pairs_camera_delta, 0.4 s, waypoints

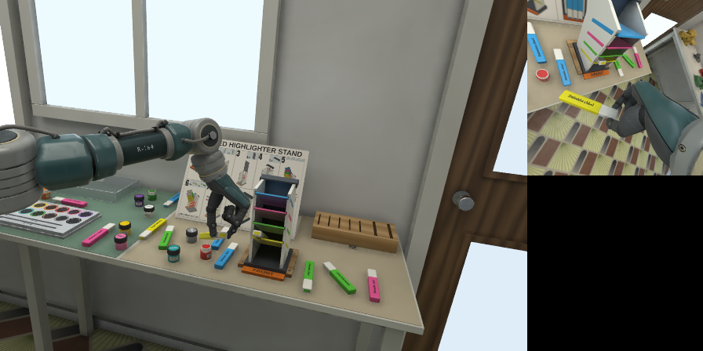R -93 125 758, -26 96 14, 88 18 45, 9, tips 15 30 124, 15 65 125, 6 45 63, -10 43 56, -22 42 51. Base. Camera 542, 8 -95 -32

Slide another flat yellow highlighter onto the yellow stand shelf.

position x=+56 y=+14 z=-24 rotation rx=+6.8 ry=+29.5 rz=+0.6 grip=-9 thumb thumb_x=+2 thumb_y=+20 thumb_z=-7 index index_x=+3 index_y=-20 index_z=-7 middle middle_x=+0 middle_y=+0 middle_z=+1 ring ring_x=+0 ring_y=+0 ring_z=+0 little little_x=+0 little_y=+0 little_z=+0 | base forward=+0 left=+0 turn_left=+0.0
